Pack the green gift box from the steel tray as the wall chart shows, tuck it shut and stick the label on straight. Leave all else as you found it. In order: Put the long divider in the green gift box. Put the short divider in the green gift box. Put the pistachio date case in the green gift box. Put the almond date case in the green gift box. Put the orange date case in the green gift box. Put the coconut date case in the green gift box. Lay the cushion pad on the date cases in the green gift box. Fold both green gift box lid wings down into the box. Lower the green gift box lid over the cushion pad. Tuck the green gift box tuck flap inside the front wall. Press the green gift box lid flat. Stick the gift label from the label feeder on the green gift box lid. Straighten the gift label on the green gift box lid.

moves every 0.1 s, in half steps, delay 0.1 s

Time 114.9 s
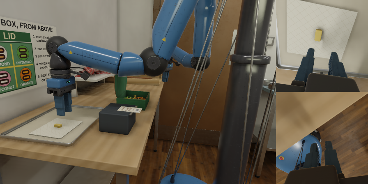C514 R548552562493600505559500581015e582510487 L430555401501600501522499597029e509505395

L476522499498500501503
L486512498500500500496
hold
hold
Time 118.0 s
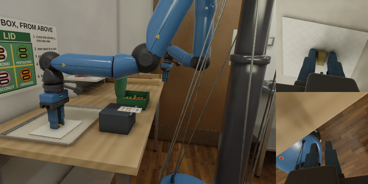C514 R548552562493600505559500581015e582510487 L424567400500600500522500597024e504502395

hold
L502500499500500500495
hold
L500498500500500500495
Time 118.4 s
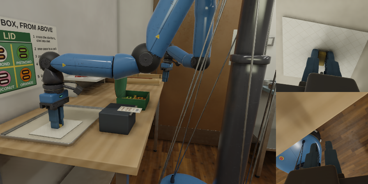C514 R548552562493600505559500581015e582510487 L425567400500600500522500597015e504502395

hold
L500500500500500500496
hold
L500500500500500500496
L500500500500500500505
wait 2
L500488500
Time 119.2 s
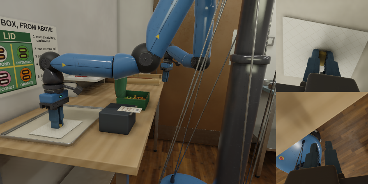C514 R548552562493600505559500581015e582510487 L424567400500600500522500597013e504502395

L501474502
L503466500
L504462499
L508456501
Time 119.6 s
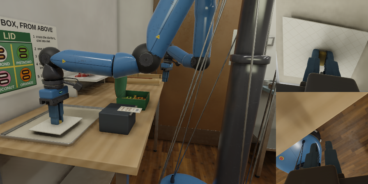C514 R548552562493600505559500581015e582510487 L425562400500600500522500597013e504503395

L515450503
L534448511
L552450517
L563462521
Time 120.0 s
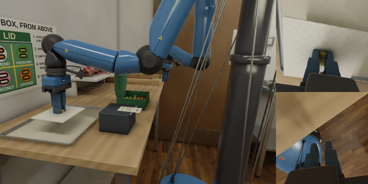C514 R548552562493600505559500581015e582510487 L429552401500600500522500597013e508504395

L567476523
L573486523
L577492523
L578496524
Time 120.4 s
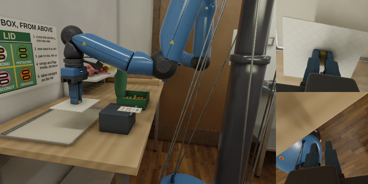C514 R548552562493600505559500581015e582510487 L444545406500600500522500597013e520508396

L581498527
L581498527
L579500528
L576500534502498499500
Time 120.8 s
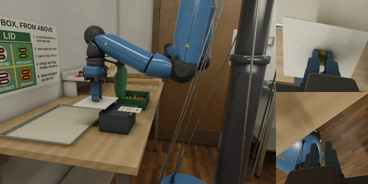C514 R548552562493600505559500581015e582510487 L461545412500600500522501597013e536510394

L573500536502496499500
L565502540502496499500
L559502548502496499500
L551500559
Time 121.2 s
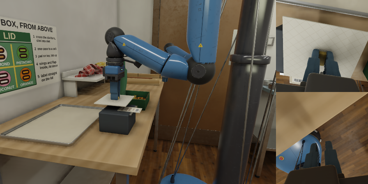C514 R548552562493600505559500581015e582510487 L478545420500600500520500598013e548510390

L544500570500498500500
L535502575
L523504576502498499500
L516506580
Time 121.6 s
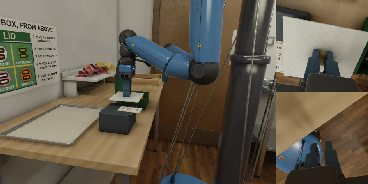C514 R548552562493600505559500581015e582510487 L488545434499600499518501598013e548510387

L514508581
L511510581
L508512581
L507512579
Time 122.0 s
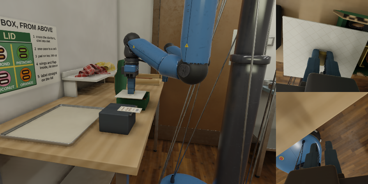C514 R548552562493600505559500581015e582510487 L491547451500600499518501598013e541510393

L506510575
L504510566
L502512557
L500512548
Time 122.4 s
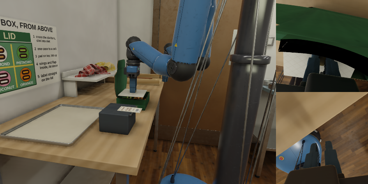C514 R548552562493600505559500581015e582510487 L493550468500600499518501598013e535510402

L500510541
L497508531
L493506523
L497504513
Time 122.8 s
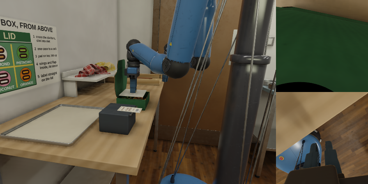C514 R548552562493600505559500581015e582510487 L492552477500600500518500598013e532508409

hold
L500500500
hold
hold
L500502500
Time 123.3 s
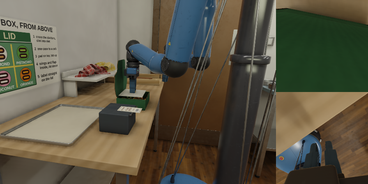C514 R548552562493600505559500581015e582510487 L492553478500600500518500598013e531508410

L500506500
L501508502500502500500
L500506503
L498506501
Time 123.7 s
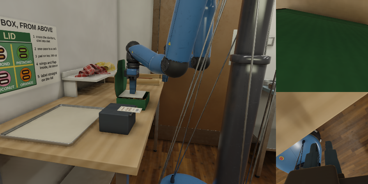C514 R548552562493600505559500581015e582510487 L492554479500600500519500598013e531508410

L500506500
L502506499
L500506500
L500506500
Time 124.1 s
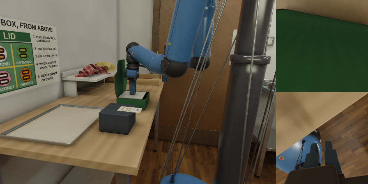C514 R548552562493600505559500581015e582510487 L492556479500600500519500598013e531508410

L500506500
L500506500
L500506500
L500506500
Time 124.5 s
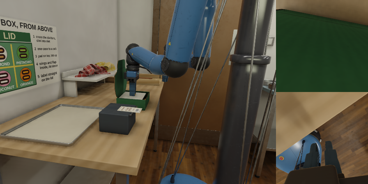C514 R548552562493600505559500581015e582510487 L492557479500600500519500598013e531508410

L500508500
L500508500
L500506500
L500506500
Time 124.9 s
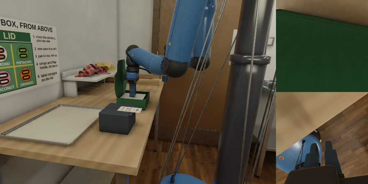C514 R548552562493600505559500581015e582510487 L492559479500600500519500598013e531508410

L500506500
L501506502
L503506500
L500504500
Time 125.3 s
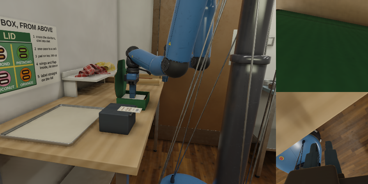C514 R548552562493600505559500581015e582510487 L492560479500600500519500598013e531508410

hold
L500500500
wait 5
L499500498500500500514
L499500498500500500511
hold
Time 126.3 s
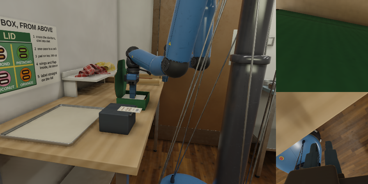C514 R548552562493600505559500581015e582510487 L492560479500600500519500598013e531508410

hold
hold
hold
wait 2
L500478500
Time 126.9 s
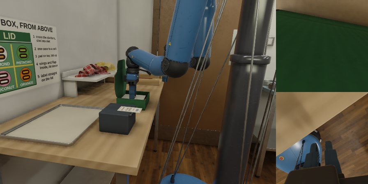C514 R548552562493600505559500581015e582510487 L492561479500600500519500598024e531508410

L502456499
L505450491501500504500
L508454478502500512500
L512464464504498517500
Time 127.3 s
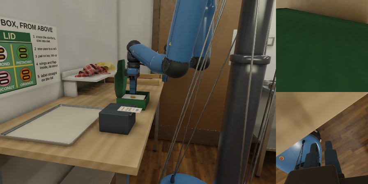C514 R548552563493600505559500581015e582510487 L493552478497600501519500598024e532508409

L516474459502498519500
L511486473502500512500
L502496490501500504500
hold
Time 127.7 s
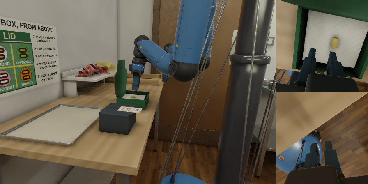C514 R548552562493600505559500581015e582510487 L495547471487599503518500598024e537510401

hold
hold
hold
L500500500
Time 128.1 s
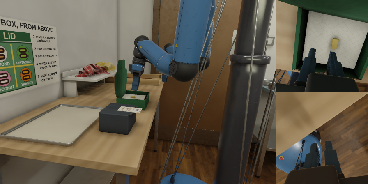C514 R548552563493600505559500581015e582510487 L495547471487599503518500598024e537510400

R497500500 L498500501 B499500500
R493500501 L496500501 B497499500
R491500502 L491500502 B496499500
R491498502 L491500502 B495499500
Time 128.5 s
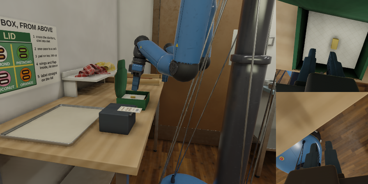C514 R547552562493600505559500581015e582510488 L495547471487599503518500598024e537510401

R488498502 L488498502 B493499500
R486500501 L484498500 B492498500
R484500503 L483500501 B491498500
R480500504 L480500504 B490498500
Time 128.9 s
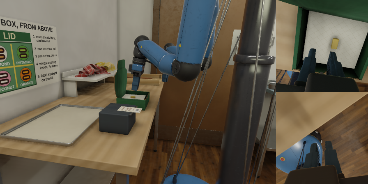C514 R548552562493600505559500581015e585510489 L495547471487599503518500598024e539510402

R477500503 L478500505 B489498500
R477498503 L477498503 B488497500
R475498504 L474500503 B487497500
R473500504 L473500504 B487497500
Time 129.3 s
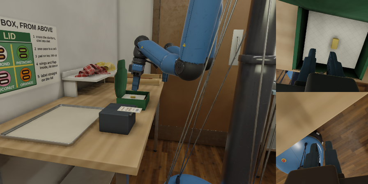C514 R547552562493600505559500581015e589510491 L495547471487599503518500598024e542509403

R473500504 L473498504 B486497500
R470500504 L471498505 B485497500
R470498504 L471498505 B484497500
R470498504 L470500504 B484497500
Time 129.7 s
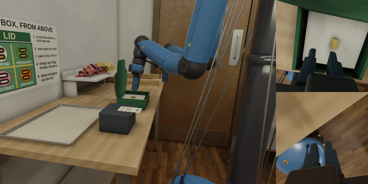C514 R547552562493600505559500581015e593510493 L495547471487599503518500598024e546509405

R470500504 L468500502 B484497500
R468500505 L468498505 B484497499
R467498506 L468500505 B484496499
R468498505 L468500505 B484496500
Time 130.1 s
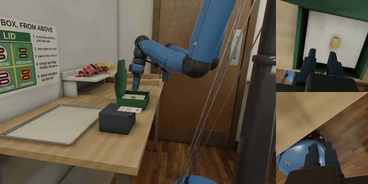C514 R548552562493600505559500581015e597510496 L495547471487599503518500598024e549508407

R468500505 L469498507 B485497500
R470500504 L470498504 B485497500
R470498504 L470500504 B485497500
R473498504 L473500504 B485497500
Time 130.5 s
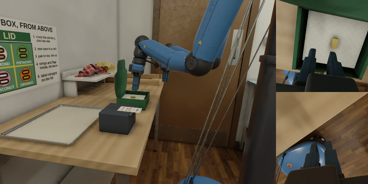C514 R548552562493600505559500581015e601510498 L495547471487599502518500598024e552506409

R474500503 L473498504 B486497500
R474500503 L474500503 B487497500
R475500504 L475500504 B488497500
R477498506 L477500503 B489498500
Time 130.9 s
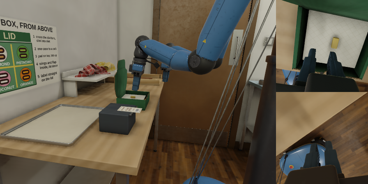C514 R548552562493600505559500581015e604509500 L495547471487599503518500598024e555505411

R480500504 L480500504 B490498500
R483500501 L481498502 B491498500
R484498503 L486498501 B491498500
R487498503 L487500503 B493499500
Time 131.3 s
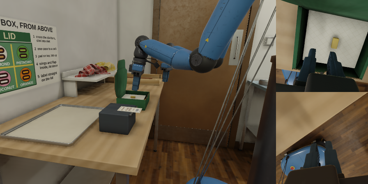C514 R548552562493600505559500581015e606508502 L495547471487599503518500598024e557503412

R490500500 L488500502 B494499500
R490500500 L490500500 B496499500
R493500501 L493500501 B497499500
R496500501
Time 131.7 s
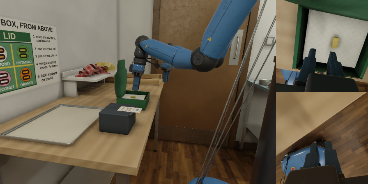C514 R548552562493600505559500581015e607508503 L495547471487599503518500598024e558503413

hold
hold
hold
R500496500 L500496500
R500486500e500486500 L500486500e500486500
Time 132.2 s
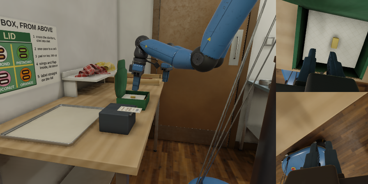C514 R548552562493600505559500581015e607508503 L495547471487599503518500598024e558502413

R500470500e500468500 L500470500e500468500
R502456499e500458500 L500456500e500458500
R502448499e498458501 L502448499e498458501
R502450499e498460501 L502448499e498460501
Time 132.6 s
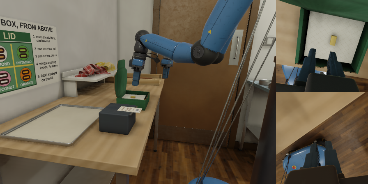C514 R548545562493600505559500581015e607502503 L495540471487599503518500598024e558497413

R500458500e500460500 L500458500e500460500
R500462500e500460500 L500462500e500460500
R500466500e500460500 L500468500e502460499
R500480500e502468499 L500480500e502468499
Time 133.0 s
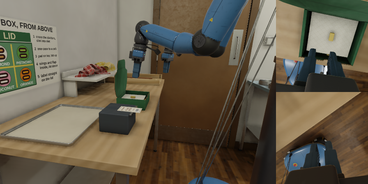C514 R548535562493600505559500581015e607493503 L495530471487599503518500598024e558488413

hold
hold
L500500500
hold
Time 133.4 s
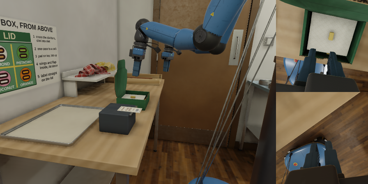C514 R548534562493600505559500581015e607489503 L495528471487599503518500598024e558484413

hold
R496498498500498500500 L500498497500502500500
R491498495500494500500 L501498494500506500500
R485496491500488500500 L500498490500508500500
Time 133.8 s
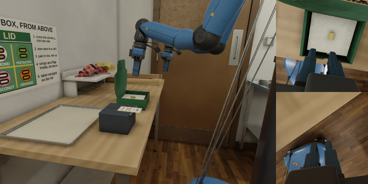C514 R547534562493600505558500582015e607489503 L495528471487599503519500598024e558484413

R482496487500484500504 L498498488499510498500
R477496485499482498500 L497498487500514497500
R473496483499480498500 L496498485500516497500
R469496481499478498500 L495498481499518498500
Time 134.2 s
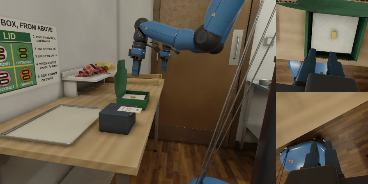C514 R543533559493600503547500588019e605488503 L495528468488599504528500596024e558484411

R464496478502474499500 L495498481499522498500
R461494477502470499500 L495498478499524498500
R460494476499468498500 L494498477497524497500
R460494476499468498500 L493498475497524497500
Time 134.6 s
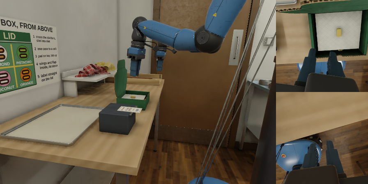C514 R535532554494600502527499596019e601487504 L494528463490599505544500590024e558485409

R461494475499466498505 L491498476499526498505
R461494475499466498500 L491500479499526498500
R460494476500468500503 L490500478497526497500
R463494476500468500500 L490498478497526497496
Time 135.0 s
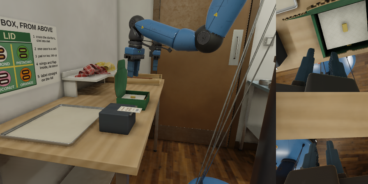C514 R526531549495600500502500600019e595486505 L492528458493600505561500579029e557485407

R463494476499468498500 L491498479499524498497
R463496476500466497500 L490500478499524498500
R462496479502466499500 L488500476497526497500
R464496478500468500500 L487500477496526498500
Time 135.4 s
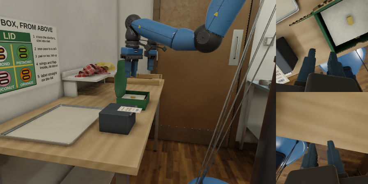C514 R517530543497600499476500597022e589483506 L489528453496600505575500566025e556485406

R465496479499468498503 L487500477497526500500
R467496481499468498500 L486500476497526500500
R467496481502466499504 L484500474496526498504
R469496481502466499500 L483500475496524498500
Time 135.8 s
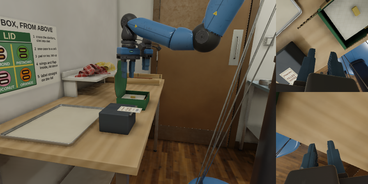C514 R510530539498600498453501588023e583481506 L486528448498600503587500549030e554485405

R471496483502468499500 L481500479497524500500
R469496484500468500500 L481500482497526500500
R471498483500468500500 L482500484497526500500
R469498481502468499500 L482500487497526500500
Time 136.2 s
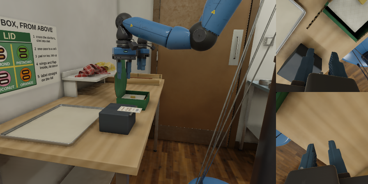C514 R503529535499600499432500573026e577478506 L482528444499600501595500531030e551484405

R469498481502466499506 L480500491499526498503
R465496479501466502500 L478500495499526498500
R467498478500468500500 L479500499500524500500
R466498476500468500500 L480500504500524500496
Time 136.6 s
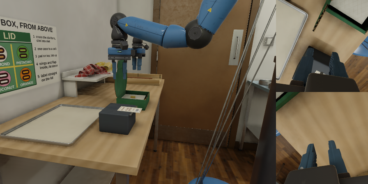C514 R495529530500600500415500553030e572474505 L477528442500600500599500511033e547482405

R466498476500470500497 L479500506498524501500
R470498475500474500500 L479500509498522501500
R471498477501476502500 L482498512500518500500
R474500477500480500500 L485500510500516500500
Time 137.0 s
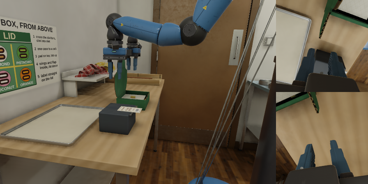C514 R488529525500600500406500533032e565470503 L472529443500600499600500493028e543479407

R477498478500482500500 L486500508501514502500
R481498482500486500500 L489500509501512502500
R483498485498488501500 L491498508500508500500
R490500490498492501500 L494498505500506500500
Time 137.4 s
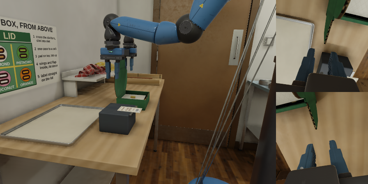C514 R483528521501600500402501521029e561466502 L469529445500600500599500483028e541477409

hold
L500500500
hold
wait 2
R499500493500500500496 L504500505500500500496
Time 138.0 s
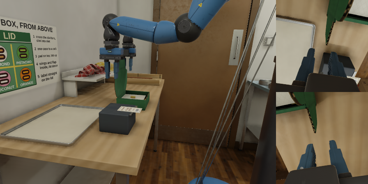C514 R482529520500600500402500518029e560465502 L469529446500600500598500481028e540477409

R500502484500500500492 L507502512500500500491
R501502479 L509502518
R500500474500500500489 L509500521500500500488
R499500473 L508500522
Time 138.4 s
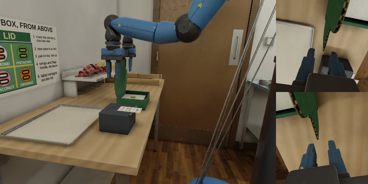C514 R482529516500600500402500518018e560466500 L470529449500600500598500481023e540477410

R497502471500500500497 L506502523
R496500473 L504500525
R494500474 L504500525
R494500477 L505500522
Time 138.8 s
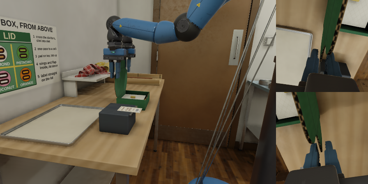C514 R481529510500600500402500518015e560466498 L471529454500600500598500481016e540476413

R496500483 L503500516500500500503
R498498491
R500498497 L500498503
hold
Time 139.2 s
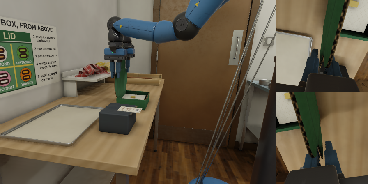C514 R480529507500600500402500518015e559466496 L472530457500600500598500481016e539475414

L500500500500500500496
hold
hold
hold
R502502499500500500493 L500502500500500500488
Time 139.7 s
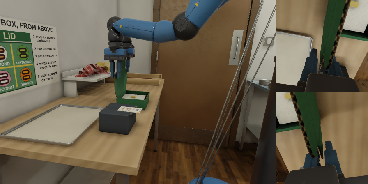C514 R480529507500600500402500518015e559466496 L472530457500600500598500481014e539475415

R504504499 L501504502
R504504499
hold
hold
